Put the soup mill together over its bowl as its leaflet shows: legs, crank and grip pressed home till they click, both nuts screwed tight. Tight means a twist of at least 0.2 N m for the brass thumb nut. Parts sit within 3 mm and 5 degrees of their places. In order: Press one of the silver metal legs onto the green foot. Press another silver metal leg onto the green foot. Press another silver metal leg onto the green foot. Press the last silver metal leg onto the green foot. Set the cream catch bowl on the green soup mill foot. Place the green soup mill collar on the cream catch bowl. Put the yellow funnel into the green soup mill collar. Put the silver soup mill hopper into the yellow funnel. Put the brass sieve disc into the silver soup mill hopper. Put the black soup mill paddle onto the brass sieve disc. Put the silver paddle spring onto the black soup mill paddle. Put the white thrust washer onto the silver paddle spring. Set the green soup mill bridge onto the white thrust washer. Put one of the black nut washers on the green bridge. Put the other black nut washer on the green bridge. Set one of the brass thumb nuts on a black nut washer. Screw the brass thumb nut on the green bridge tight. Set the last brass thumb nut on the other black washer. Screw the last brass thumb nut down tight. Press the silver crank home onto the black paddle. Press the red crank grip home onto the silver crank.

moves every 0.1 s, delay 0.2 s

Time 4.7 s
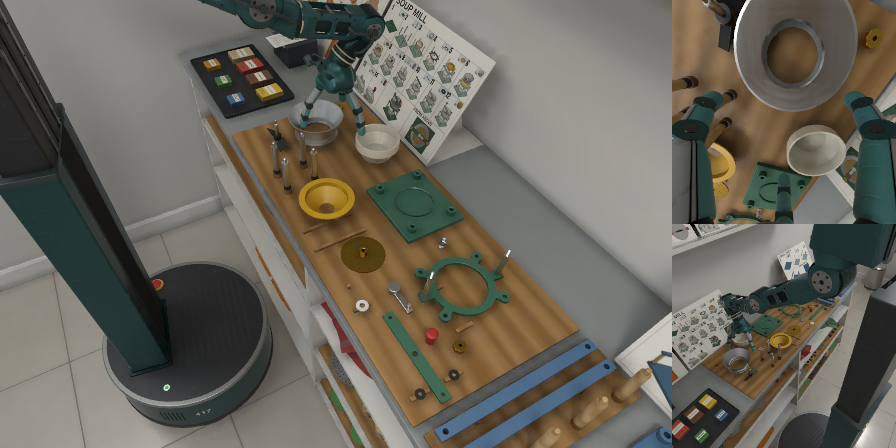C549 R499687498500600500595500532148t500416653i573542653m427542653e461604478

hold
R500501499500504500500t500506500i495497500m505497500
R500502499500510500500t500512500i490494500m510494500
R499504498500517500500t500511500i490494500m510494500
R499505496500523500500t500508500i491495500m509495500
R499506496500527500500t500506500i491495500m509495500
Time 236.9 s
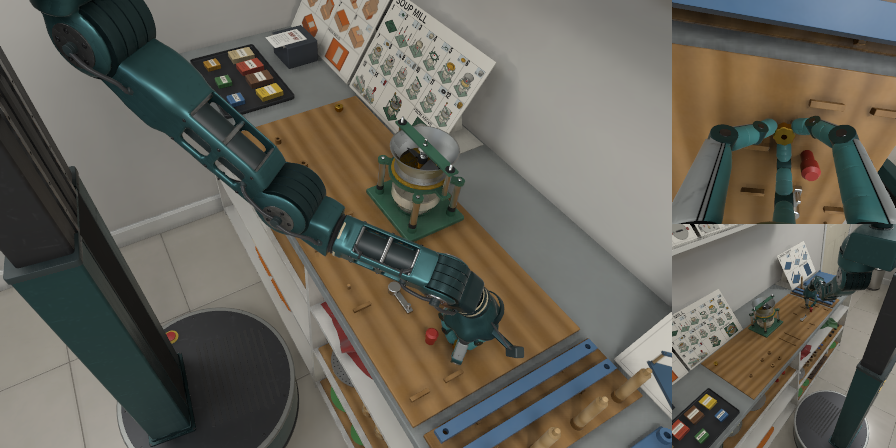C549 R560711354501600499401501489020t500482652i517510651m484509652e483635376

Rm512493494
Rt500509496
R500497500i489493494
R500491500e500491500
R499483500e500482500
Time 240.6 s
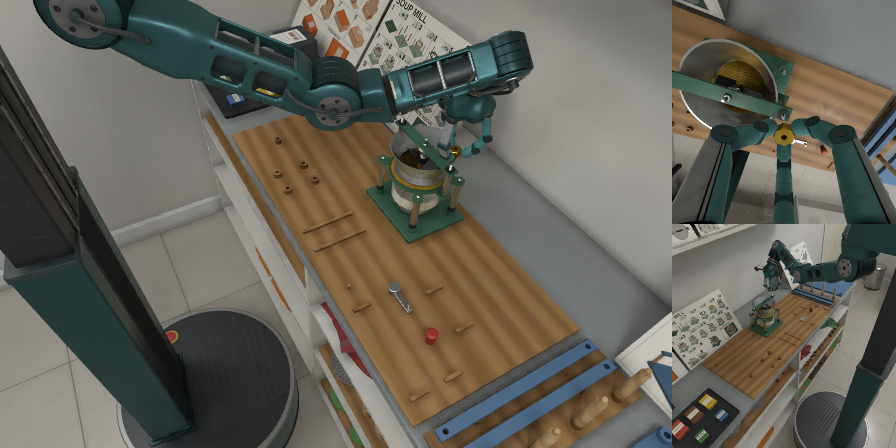C549 R558654428500600500532500405020t500482651i516509651m484509652e499607407

hold
hold
R500507500501500499500
R500514500
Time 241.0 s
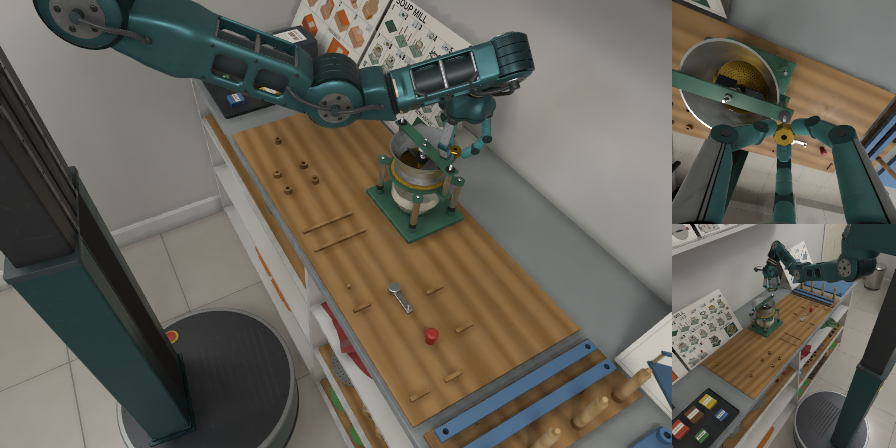C549 R558654428500600500532500405020t500482651i516509651m484509652e499607407

R500515499
R501512499
R500511500
R500509500
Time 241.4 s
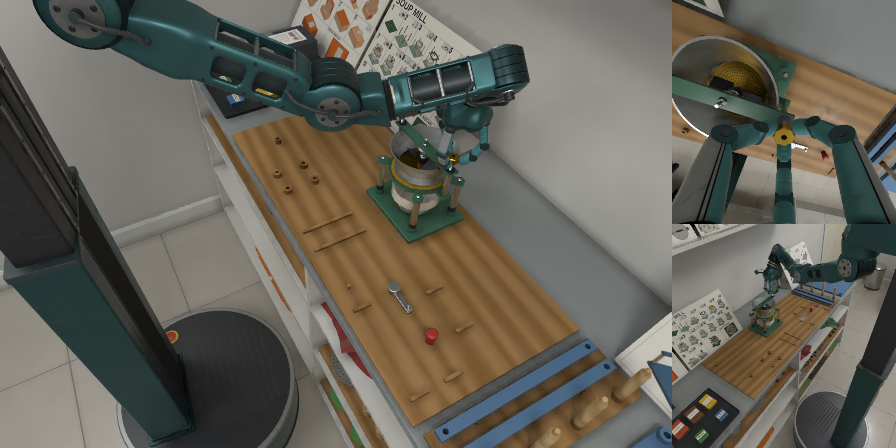C549 R558660428500600500532500405020t500482651i516509651m484509652e498609406

R500505500
hold
R500501500i489493495m511492494
Rm511492494
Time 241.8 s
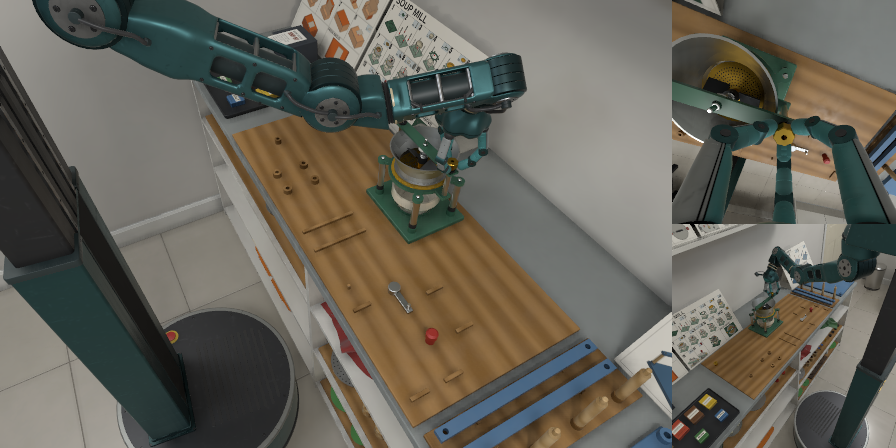C549 R558662428500600500532500405020t500482651i516509651m484509652e498609406

R500501500500504500500m511492494
R500501500500521500500m511492494
R500501500500540500500m511492494
R500501500500550500500m511492494
R500501500500552500500m511492494
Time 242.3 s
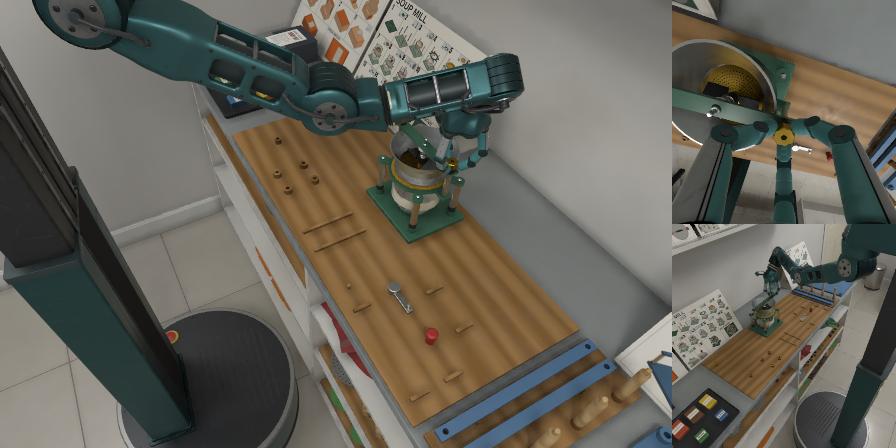C549 R558662428500600500504500400020t500482651i516509651m484509652e494616406

R500502500500552499500m511492494
R500501500500552499500m511492494
R500501500500552500500m511492494
R500501500500549500500m511492494
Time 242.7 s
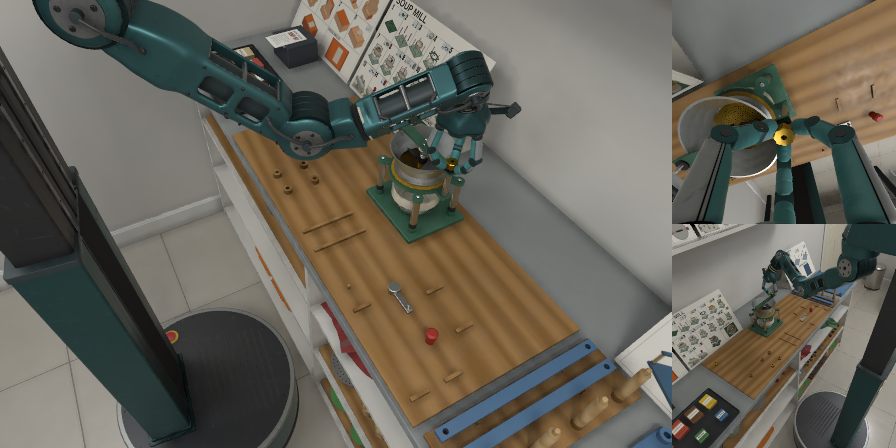C549 R558662428501600500442500419020t500482651i516509651m484509652e485627408

R500501500500531499500m511492494
Rm511491494
R500501500499502500500m511491494
Rm511491494
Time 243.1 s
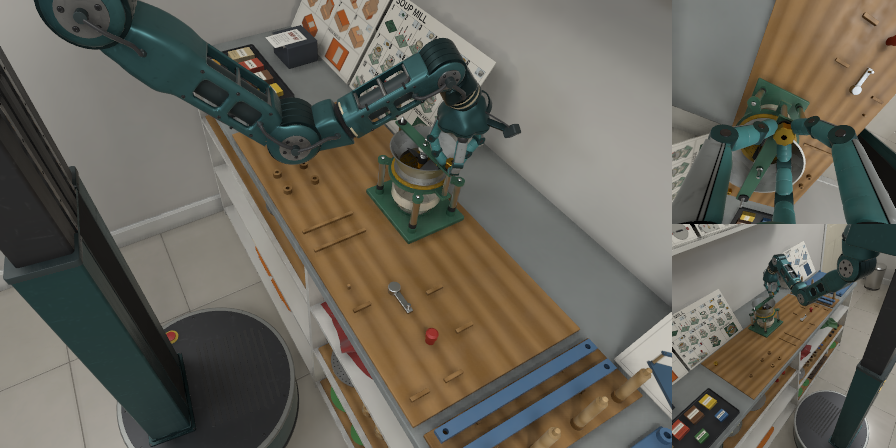C549 R558662428501600500408501462020t500482651i516509651m484509652e481630411

Rm511491494
Rt500507497i492495496m508493496
Rt500502499i497498499m503498499
R500499500t500499500i501500500m499500500
R500494500t500499500
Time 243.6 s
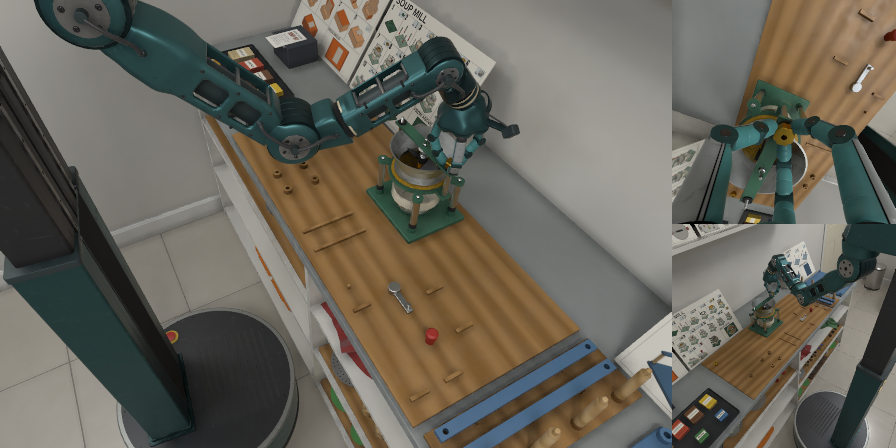C549 R558662428501600499408501462021t500482651i516510651m484509652e481630411

R500490500t500498500i501501500m499501500
R500487500t500498500i502501500m498501500
R500487500
R500492500t500498500m498501500
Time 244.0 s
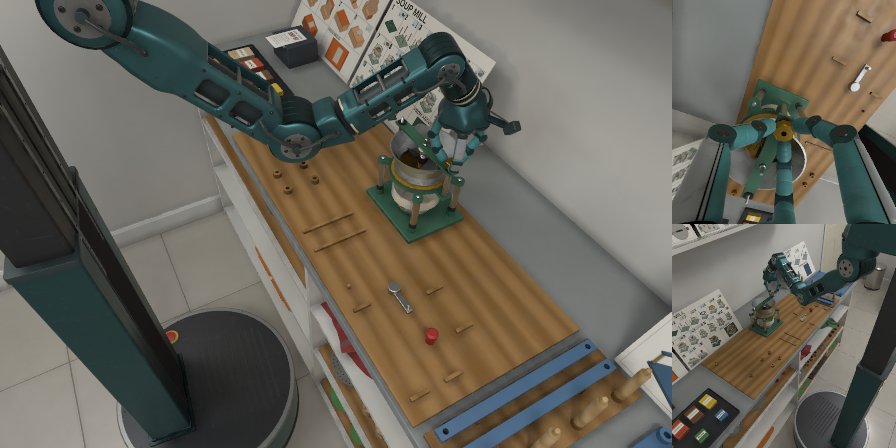C549 R558659428501600499408500462025t500479652i518511652m482510652e482629411

Ri501501500m498501500
Rt500498500m498501500
Ri501501500
R500500500500496500500t500501501i499499501m502499501
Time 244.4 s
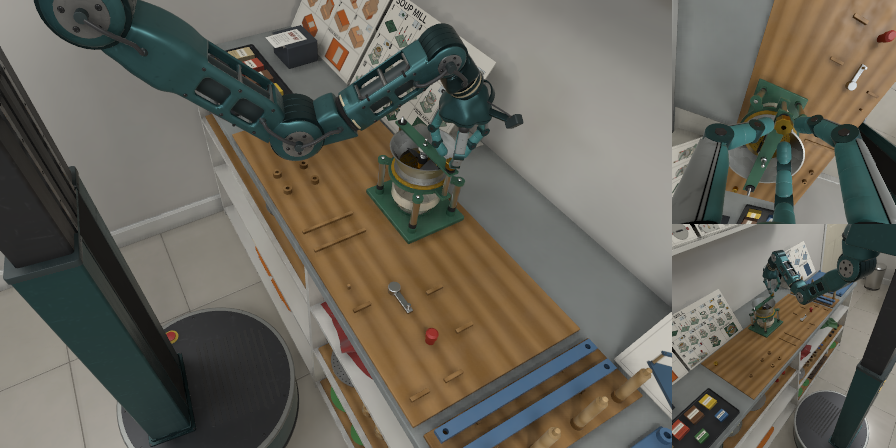C549 R558657428501600499408500462029t500477652i520511652m480512652e483628411

R500500500500478500500t500508501i494496501m507496501
R500500500500459500500t500503500i498499499m503498499
R501499500500448500500t500511495i486492493m515492492
R501499500501446500500t500504500i496498500m504497500
